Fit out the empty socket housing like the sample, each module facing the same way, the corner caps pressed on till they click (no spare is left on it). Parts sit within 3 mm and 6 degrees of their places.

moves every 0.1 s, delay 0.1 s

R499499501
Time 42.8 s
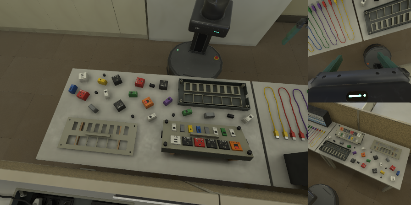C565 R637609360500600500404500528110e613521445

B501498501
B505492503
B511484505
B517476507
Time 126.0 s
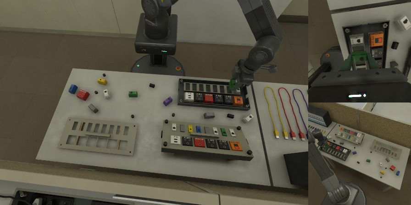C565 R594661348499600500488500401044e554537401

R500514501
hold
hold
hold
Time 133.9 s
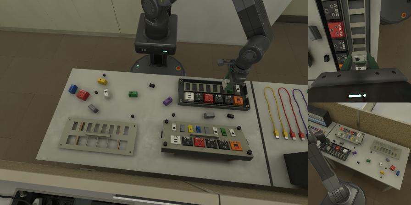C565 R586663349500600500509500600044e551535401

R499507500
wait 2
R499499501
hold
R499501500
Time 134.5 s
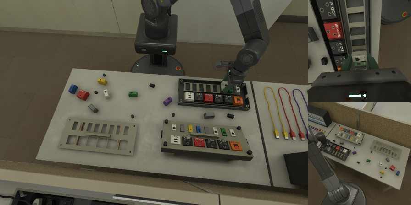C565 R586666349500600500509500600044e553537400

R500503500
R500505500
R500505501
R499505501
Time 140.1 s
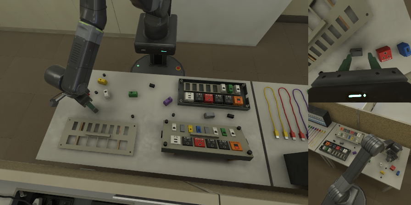C565 R414665324500600500423500564051e460545376

R501499500
hold
R502499500
R503499500
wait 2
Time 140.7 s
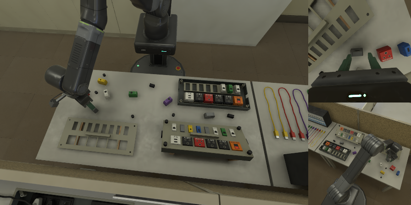C565 R415665323500600500423500564051e460545376

R504500498499501500510
R507502496
R506509497
R503517499
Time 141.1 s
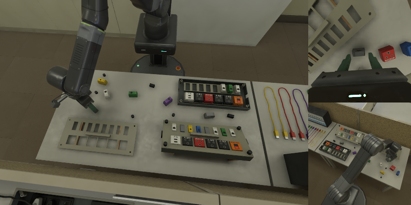C565 R416666322500600500424500564061e461545375

R501519500
R501515500
R501508500
hold
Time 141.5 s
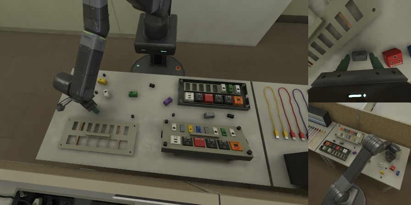C565 R417674322500600500424500564061e460549372

hold
hold
hold
R501499501500500500471
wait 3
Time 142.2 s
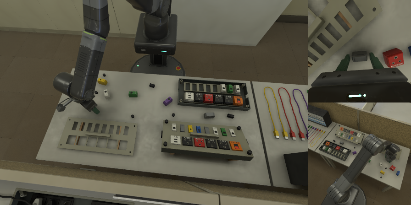C565 R417674322500600500424500564053e460550372

hold
hold
R501495501
R501488501
R501478501
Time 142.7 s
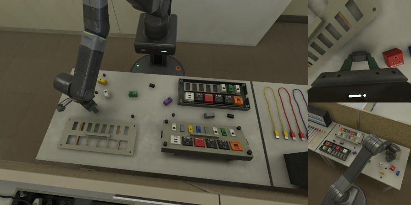C565 R417673322500600500424500564044e460549372

R502468501
R509467502500497500500
R519476503500493500500
R533487506500487500500
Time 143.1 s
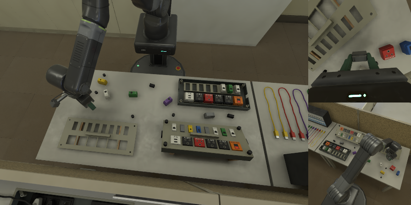C565 R418662322500600499422500563044e463543377

R548495508500482500500
R559498510500478500500
R563499511500476500500
R565499512500475500500
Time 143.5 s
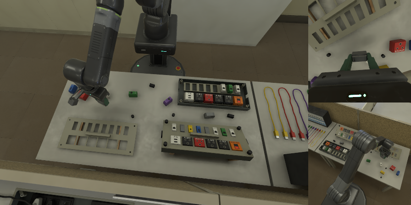C565 R437659325500600499409500542044e474535381

R565499512500475499500
R565499511501475499500
R565499511501475499500
R565499511500475500500
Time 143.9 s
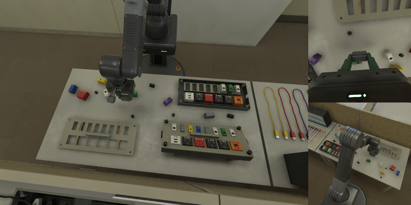C565 R465659330500600500400500505044e489529385

R565499512500475500500
R565500512500475499500
R565499511500475499500
R565499511500475499500
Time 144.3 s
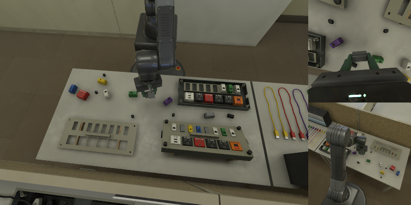C565 R493659335500600500405500468044e504526390

R565499511500475499500
R565499511500475499500
R565499511500475499500
R565500511500475499500
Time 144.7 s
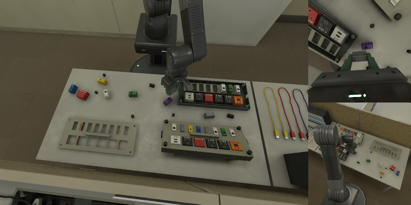C565 R521658340500600500424500435044e518525394

R564500511500475499500
R564499511500475499500
R565499511500475500500
R563499510500476500500
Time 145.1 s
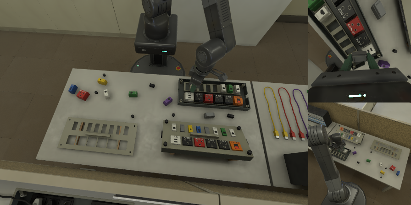C565 R548659345500600500453500412044e531526399

R557499509501478499500
R545502507501482499500
R531507505500488499500
R518512503500493499500
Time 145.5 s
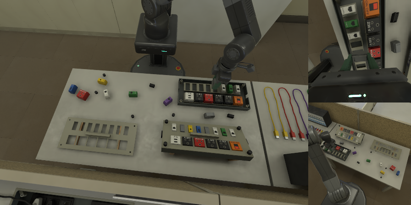C565 R573659349499600500484500401044e543530402

R507516501
R501514500
R499507500
hold
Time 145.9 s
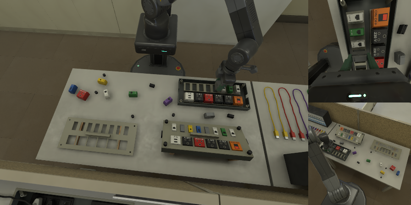C565 R577665349500600501490501401044e548534399

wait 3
R499499501
R498499501
hold
hold
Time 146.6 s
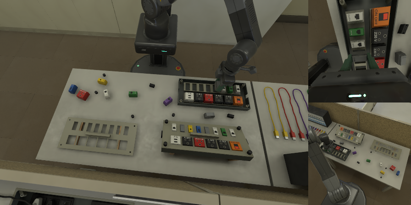C565 R577665350500600501490501401044e548534399

hold
R499500502499499500500
R499502503
R498504503
R499505501
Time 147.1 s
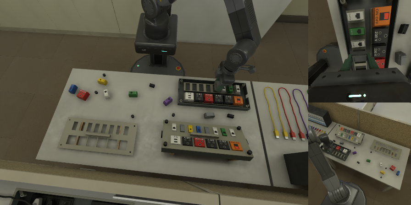C565 R577666350500600500491500400044e548534400

R499505500
R500505501
R499505501
R499505501
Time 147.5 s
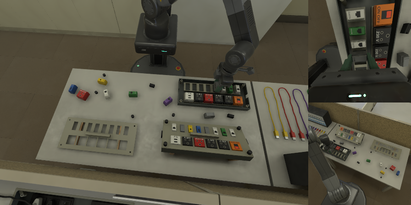C565 R577668350500600500491500400044e549535398

R499505500
R500505501
R500505501
R499505501
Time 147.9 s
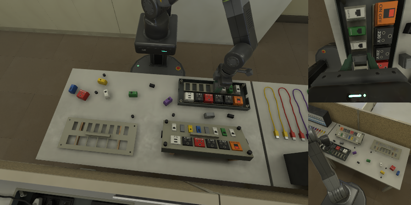C565 R577671350500600500491500400044e551537397

R499504500
R499502500
hold
hold
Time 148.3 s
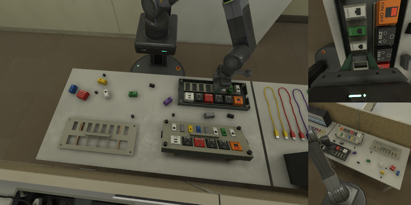C565 R577673350500600500491500400044e551538396

R499500501500500500514
R499500501500500500507
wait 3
R500500501
R500496501
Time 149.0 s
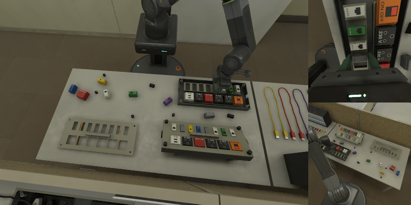C565 R577673350500600500491500400051e551538396

R499488501
R498480501
R495475500
R487478501
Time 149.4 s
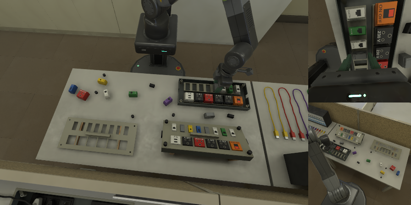C565 R577669350500600500491500400051e549535398

R475487501
R461496501
R447499500500501500500
R438499500
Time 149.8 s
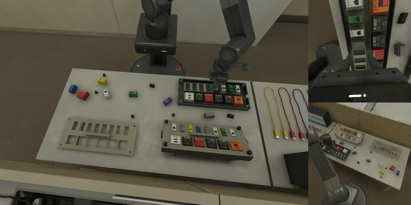C565 R566663350500600500491500400051e542530400

R434500501499501500500
R434500502500501501500
R434499501500501501500
R433499501
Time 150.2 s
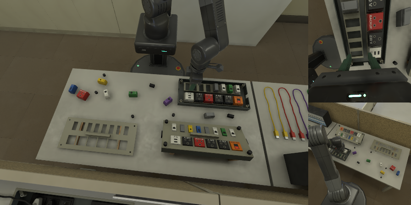C565 R539663350501600500489500401051e528526398

R433499501500502501500
R434499501
R433500501
R433500501499501500500
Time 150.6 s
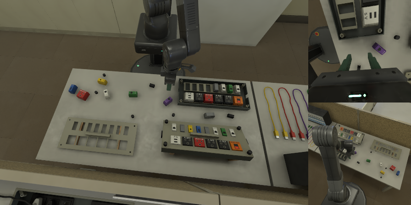C565 R511663350500600500487500401051e514523396

R433499501
R433499500500501501500
R434500500
R434500500500501501500
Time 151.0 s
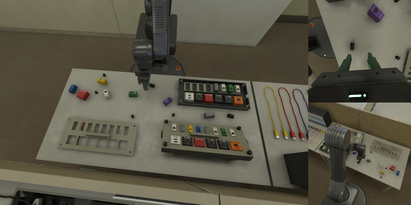C565 R482663350501600500485500401051e498523393

R433499501500502501500
R433499501
R433500500
R433500500500501501500
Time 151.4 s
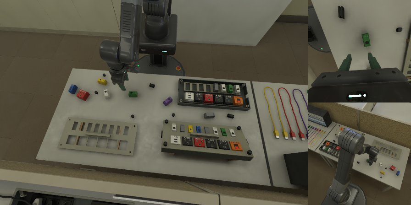C565 R454663351501600500483500401051e482526392

R433499500
R434499501500501501500
R434499501500501501500
R434499500500501501500
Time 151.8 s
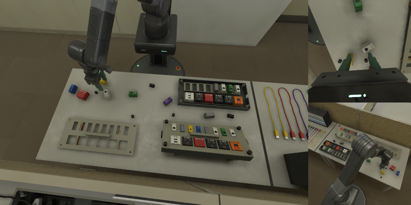C565 R425663350501600500482500402051e466531390

R434500500500501501500
R438500501500501501500
R445499501500501501500
R456501501500501501500
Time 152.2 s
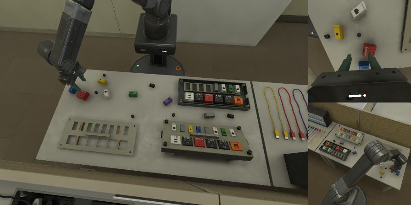C565 R397663350501600500481500402051e450539389

R471505501
R485506501
R495503500
hold
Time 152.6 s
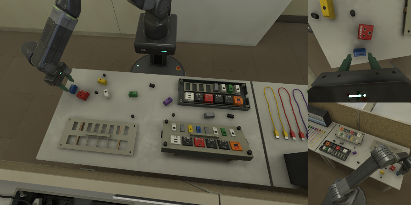C565 R383665350501600500480500402051e442545389

hold
hold
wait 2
R502499501
hold
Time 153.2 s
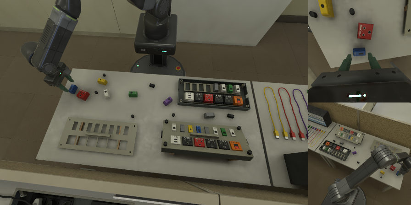C565 R383665350500600500480500402051e442546389

hold
R501499500
hold
R501502501500501500510
R501508501
R501514501
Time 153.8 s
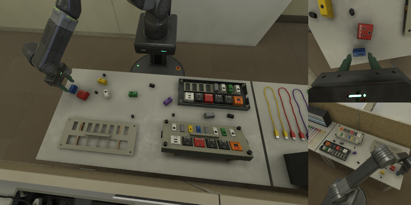C565 R383666350500600500479500402051e442546388

R500517501
R500515501
R501510501
R501504501
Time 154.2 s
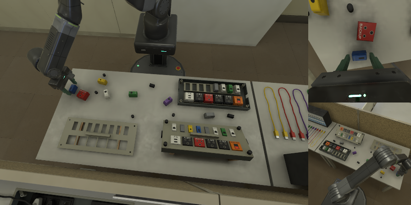C565 R383673350500600500479500402061e440549386

hold
hold
hold
R501499500500501501471
hold
